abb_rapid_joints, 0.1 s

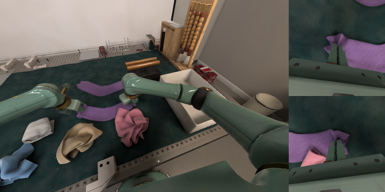R joints 70 16 -73 93 81 -105 78, 532 -10 819, 27 12 -95, 42 -91 0, 4. L joints 82 56 -87 104 89 -77 52, 544 268 818, 28 -10 -95, -35 -94 0, 3. Torso joints 260. Base. Camera 174 -17 1290, 63 -15 -76, -22 -97 0
T_ROB_R: MoveAbsJ [70.2,15.6,-72.8,93.3,80.9,-104.7,78.1], vmax, fine, tool0;
T_ROB_R: g_MoveTo 3.7;
T_ROB_L: MoveAbsJ [81.9,55.7,-87.1,103.5,88.9,-76.6,52.5], vmax, fine, tool0;
T_ROB_L: g_MoveTo 3.3;
Set_torso [259.6];
Set_base [0.0,0.0,0.0];

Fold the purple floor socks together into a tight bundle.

T_ROB_R: MoveAbsJ [70.0,15.4,-72.8,93.1,80.9,-104.4,77.9], vmax, fine, tool0;
T_ROB_R: g_MoveTo 6.0;
T_ROB_L: MoveAbsJ [81.8,55.4,-87.3,103.3,89.1,-76.7,52.2], vmax, fine, tool0;
T_ROB_L: g_MoveTo 0.0;
Set_base [0.0,-0.1,0.0];
